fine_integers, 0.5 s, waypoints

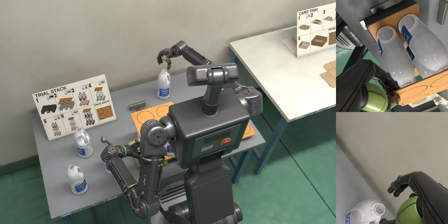R 691 -95 287, 0 0 -100, 94 35 0, 52, tips 15 13 124, 24 80 126, 6 81 125, -9 40 66, -21 39 60. L 217 198 302, 28 -95 12, 5 14 99, 0, tips 15 -37 124, 24 -50 125, 6 -52 124, -10 -43 56, -22 -42 51. Base. Camera -633 485 1684, 56 -26 -79, -38 -92 4
69081,-9480,28686,17949,25742,19,5211,1457,1329,12411,2380,8028,12561,623,8052,12498,-946,4030,6555,-2091,3886,5986,21718,19767,30155,14240,2733,1617,0,1538,-3715,12391,2435,-4954,12506,646,-5188,12436,-981,-4274,5587,-2197,-4187,5062,0,0,0

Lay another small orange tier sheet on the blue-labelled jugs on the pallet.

69107,-9481,28660,17949,25744,14,5209,1467,1257,12400,2375,8024,12563,619,8056,12494,-948,4035,6555,-2072,3884,5998,21702,19808,30029,14246,2742,1621,2956,1517,-2209,12372,2486,-6782,12521,646,-6878,12491,-981,-4224,5938,-2197,-4037,5412,9,-3,-1
